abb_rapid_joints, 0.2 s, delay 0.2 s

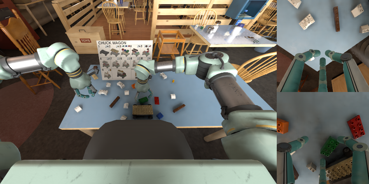R joints 89 15 -105 94 -119 89 30, 484 -24 755, 0 0 -100, -92 -40 0, 88, tips 0 -52 146, 45 26 147, -45 26 147. L joints 99 58 -99 120 -119 105 -74, 420 280 861, 0 0 -100, -23 -97 0, 16, tips 0 16 146, 14 -8 146, -13 -8 147. Torso joints 259. Base. Head 0 52. Camera 101 2 1288, 62 0 -79, 0 -100 0
T_ROB_R: MoveAbsJ [88.7,14.9,-105.0,93.6,-118.7,89.1,29.6], vmax, fine, tool0;
T_ROB_R: g_MoveTo 87.6;
T_ROB_R: Set_thumb [0.0,-52.1,146.4];
T_ROB_R: Set_index [44.7,26.0,146.5];
T_ROB_R: Set_middle [-44.9,25.5,146.5];
T_ROB_L: MoveAbsJ [99.0,57.6,-98.7,120.0,-119.5,104.8,-74.3], vmax, fine, tool0;
T_ROB_L: g_MoveTo 15.7;
T_ROB_L: Set_thumb [0.0,15.7,146.5];
T_ROB_L: Set_index [13.9,-8.3,146.3];
T_ROB_L: Set_middle [-13.3,-8.2,146.8];
Set_torso [258.8];
Set_base [0.0,0.0,0.0];
Set_head [0.0,51.6];

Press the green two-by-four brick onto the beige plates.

T_ROB_R: MoveAbsJ [87.1,15.0,-105.7,93.1,-119.9,87.7,30.0], vmax, fine, tool0;
T_ROB_R: g_MoveTo 88.1;
T_ROB_R: Set_thumb [0.0,-52.1,146.9];
T_ROB_R: Set_index [44.9,26.3,146.5];
T_ROB_R: Set_middle [-45.3,25.6,146.5];
T_ROB_L: g_MoveTo 15.9;
T_ROB_L: Set_thumb [0.0,16.2,146.3];
T_ROB_L: Set_index [13.9,-8.4,146.2];
T_ROB_L: Set_middle [-13.2,-8.2,146.8];
Set_base [-0.2,0.0,0.0];
Set_head [0.1,51.6];
